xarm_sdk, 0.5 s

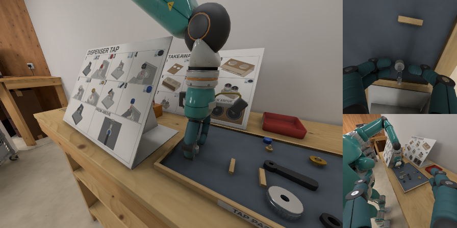R 335 -249 1169, 11 95 -29, 99 -13 -3, 126, tips 0 -75 146, 12 74 147, -12 74 147. L 365 201 880, 0 0 -100, -93 -37 0, 32, tips 0 25 130, 12 -24 130, -12 -25 130. Base. Head 48 22. Camera 170 69 1061, 62 69 -37, 74 -67 0
right.set_servo_cartesian([334.6, -249.3, 1169.3, -173.8, -73.2, 76.9])
right.set_gripper_position(850)
right.move_thumb(0.0, -74.9, 145.6)
right.move_index(11.5, 73.6, 146.7)
right.move_middle(-11.5, 73.6, 146.7)
left.set_servo_cartesian([365.3, 201.3, 880.4, 179.9, 0.2, -68.0])
left.set_gripper_position(217)
left.move_thumb(0.0, 24.8, 129.7)
left.move_index(11.5, -24.5, 130.4)
left.move_middle(-11.5, -24.5, 130.3)
base.move(0.0, 0.0, 0.0)
head.move(47.9, 21.9)

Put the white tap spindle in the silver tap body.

right.set_servo_cartesian([334.4, -249.4, 1169.5, -173.9, -73.2, 76.9])
left.set_servo_cartesian([365.5, 201.3, 875.5, 180.0, 0.1, -68.0])
left.set_gripper_position(126)
left.move_thumb(0.0, 19.6, 129.6)
left.move_index(11.5, -15.1, 130.4)
left.move_middle(-11.5, -15.1, 130.3)
base.move(0.1, -0.1, 0.0)
